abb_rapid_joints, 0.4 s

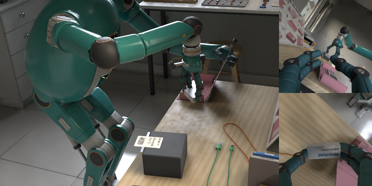R joints 109 62 -69 94 93 -92 -76, 554 -175 85, 0 0 -100, -68 73 0, 65, tips 0 -44 146, 12 38 147, -12 38 147. L joints 52 33 -1 67 139 -76 26, 591 157 82, 20 -93 31, -88 -3 48, 19, tips 0 19 145, 12 -17 147, -12 -17 147. Torso joints 353. Base. Camera 915 -1310 725, -39 79 -47, 91 41 -8
T_ROB_R: MoveAbsJ [108.7,62.1,-68.9,94.2,92.7,-92.3,-76.0], vmax, fine, tool0;
T_ROB_R: g_MoveTo 64.9;
T_ROB_R: Set_thumb [0.0,-44.5,145.5];
T_ROB_R: Set_index [11.5,37.5,146.6];
T_ROB_R: Set_middle [-11.5,37.6,146.6];
T_ROB_L: MoveAbsJ [52.2,33.5,-0.8,66.7,138.5,-75.6,26.4], vmax, fine, tool0;
T_ROB_L: g_MoveTo 18.6;
T_ROB_L: Set_thumb [0.0,18.5,145.4];
T_ROB_L: Set_index [11.5,-17.3,146.8];
T_ROB_L: Set_middle [-11.5,-17.0,146.5];
Set_torso [353.3];
Set_base [0.0,0.0,0.0];

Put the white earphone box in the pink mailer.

T_ROB_R: MoveAbsJ [112.1,56.6,-69.9,95.1,93.4,-92.7,-53.9], vmax, fine, tool0;
T_ROB_R: g_MoveTo 50.5;
T_ROB_R: Set_thumb [0.0,-34.4,144.8];
T_ROB_R: Set_index [11.5,28.6,145.6];
T_ROB_R: Set_middle [-11.5,29.2,145.7];
T_ROB_L: MoveAbsJ [52.3,33.9,-0.7,68.1,138.6,-74.9,27.3], vmax, fine, tool0;
T_ROB_L: Set_thumb [0.0,19.4,145.4];
T_ROB_L: Set_index [11.5,-16.9,146.7];
T_ROB_L: Set_middle [-11.5,-17.1,146.5];
Set_torso [347.8];
